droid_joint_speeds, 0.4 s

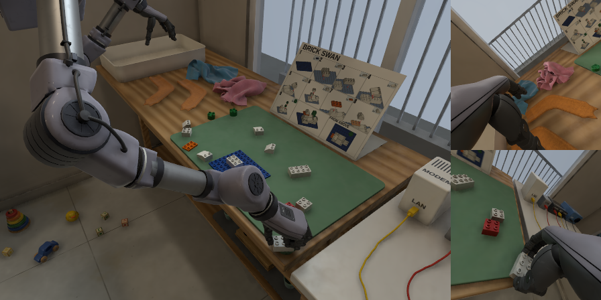R joints -35 48 84 7 -24 64, 277 -619 31, 0 0 -100, 83 -55 0, 43, tips 15 16 124, 23 74 125, 5 74 125, -11 40 64, -27 38 58. L joints -1 3 135 3 -97 3, 414 279 262, 0 0 -100, -100 0 0, 96, tips 15 12 123, 26 -105 124, 5 -106 125, -16 -106 122, -40 -102 103. Torso joints 545. Base. Camera -88 -905 631, 46 66 -60, 82 -57 -1

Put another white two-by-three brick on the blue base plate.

[-0.07, 0.08, 0.08, -0.05, -0.04, 0.16, 0.72, 0.001, 0.010, -0.003, 0.000, -0.012, -0.001, 0.000, -0.012, -0.004, 0.000, 0.000, -0.006, 0.000, 0.000, -0.004, 0.00, -0.01, 0.00, -0.01, 0.00, 0.00, 0.00, 0.000, 0.000, 0.000, 0.000, 0.000, 0.000, 0.000, 0.000, 0.000, 0.000, 0.000, 0.000, 0.000, 0.000, 0.000, 0.000, 0.000, 0.000, 0.000]
